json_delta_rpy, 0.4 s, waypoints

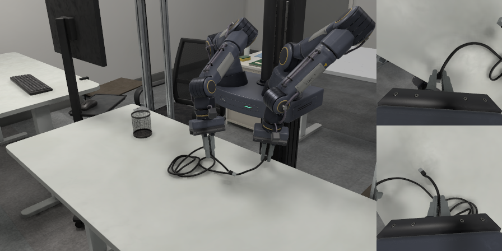R 546 193 84, 14 26 -96, 91 -42 2, 6. L 382 302 45, -4 -17 -99, 60 -79 11, 11. Camera 1326 954 679, -61 -68 -41, -73 68 -4

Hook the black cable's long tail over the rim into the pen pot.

{"right": {"position": {"x": -5.7, "y": -74.0, "z": 78.5}, "rotation": {"roll": -13.5, "pitch": 5.9, "yaw": 22.8}, "grip": 0.00}, "left": {"position": {"x": 0.1, "y": 0.0, "z": 0.0}, "grip": 0.00}}
